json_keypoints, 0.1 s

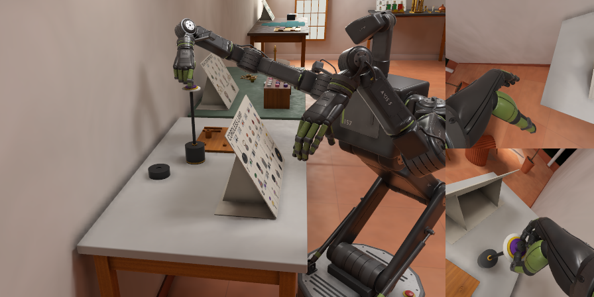R 499 -458 299, 0 1 -100, 59 81 0, 16, tips 17 25 106, 17 68 108, 7 44 74, -9 40 65, -21 39 60. L 550 215 296, 0 0 -100, -100 0 0, 96, tips 15 12 123, 21 -106 124, 4 -106 125, -13 -107 122, -28 -104 102. Base. Camera 1267 873 708, -52 -76 -40, -82 57 -3
{"right": {"points": [499.6, -458.4, 419.1, 488.7, -472.2, 299.1, 509.7, -443.3, 299.1], "thumb": [17.1, 25.3, 106.4], "index": [17.4, 68.4, 108.0], "middle": [6.6, 43.9, 73.9], "ring": [-9.5, 40.2, 65.5], "little": [-21.4, 39.1, 59.6]}, "left": {"points": [550.7, 214.9, 415.6, 492.4, 215.0, 295.8, 608.4, 215.1, 295.5], "thumb": [15.0, 12.0, 123.1], "index": [21.1, -105.6, 124.2], "middle": [4.0, -106.2, 125.3], "ring": [-12.6, -106.9, 121.5], "little": [-28.1, -104.4, 102.2]}, "base": [0.0, 0.0, 0.000]}

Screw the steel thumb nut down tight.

{"right": {"points": [498.0, -459.2, 419.4, 488.7, -471.7, 299.4, 506.9, -445.9, 299.4], "thumb": [17.5, 27.6, 106.3], "index": [17.4, 63.4, 108.0], "middle": [6.6, 43.9, 74.1], "ring": [-9.5, 40.2, 65.6], "little": [-21.3, 39.2, 59.7]}, "left": {"points": [549.5, 214.7, 416.4, 491.2, 214.8, 296.5, 607.2, 214.8, 296.3]}, "base": [-0.1, -0.1, 0.000]}
